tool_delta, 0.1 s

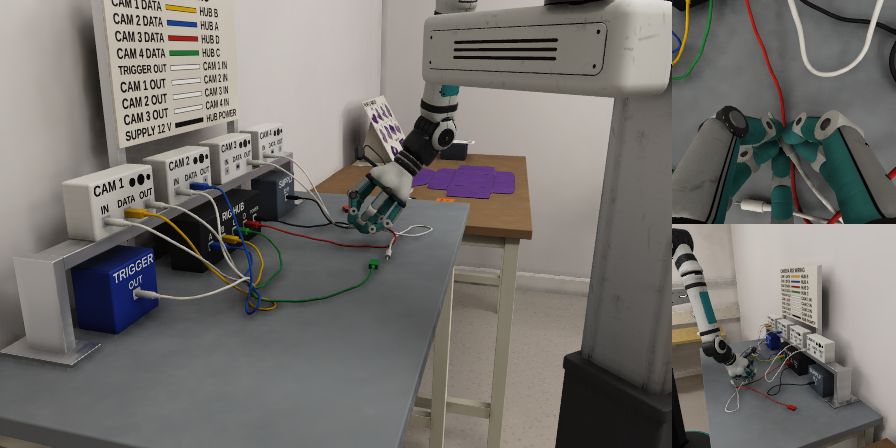R 47 352 1179, -64 75 -16, 73 66 18, 15, tips 0 -15 144, 10 -4 142, 11 11 144, -11 11 144, -12 -4 142. Base. Camera 401, 0 29 96, 100 0 0

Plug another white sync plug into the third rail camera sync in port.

R473455518500504505485t500504498i496502498m493494496r507495496l504502498 B500500500
